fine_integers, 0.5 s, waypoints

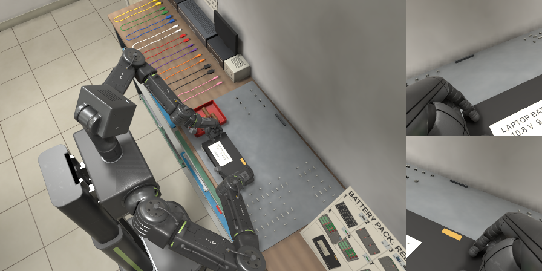R 450 -95 53, 7 43 -90, 100 1 8, 11, tips 14 23 104, 13 57 105, 5 36 62, -8 33 56, -17 33 50. L 449 100 54, 8 -43 -90, -100 0 -9, 11, tips 13 -23 104, 13 -57 105, 5 -36 62, -8 -34 56, -18 -32 50. Base. Camera 103 -617 1370, 19 49 -85, 88 -47 -7
44958,-9481,5291,-19769,-20263,-5348,1072,1351,2331,10390,1269,5676,10536,544,3649,6244,-817,3343,5569,-1749,3252,5006,44897,9958,5358,19868,-20234,5456,1089,1344,-2313,10447,1254,-5690,10511,548,-3634,6217,-846,-3382,5579,-1791,-3233,5017,0,0,0

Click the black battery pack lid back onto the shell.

44958,-9481,6891,-19775,-20270,-5326,1257,1266,2210,10439,1299,5726,10506,551,3652,6233,-820,3358,5440,-1803,3249,5007,45073,9862,6958,19881,-20225,5426,1260,1233,-2145,10520,1321,-5634,10562,541,-3728,6217,-865,-3412,5534,-1794,-3230,5046,31,36,1
